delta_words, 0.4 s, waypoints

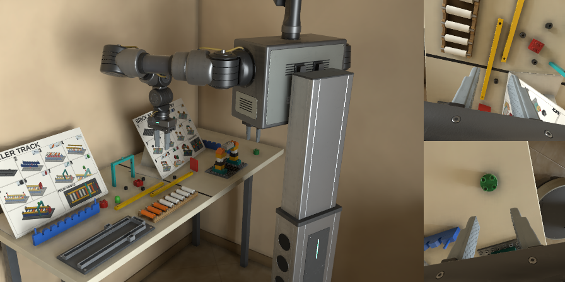R 222 758 2010, 2 100 2, 76 0 -65, 46. L -195 646 1617, 0 100 0, -82 0 57, 41. Base. Camera 855, 1 36 93, 100 -2 0

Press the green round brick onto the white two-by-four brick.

R right 26 down 50 away 30 tipnear 1 cw 1 tipleft 1 L down 1
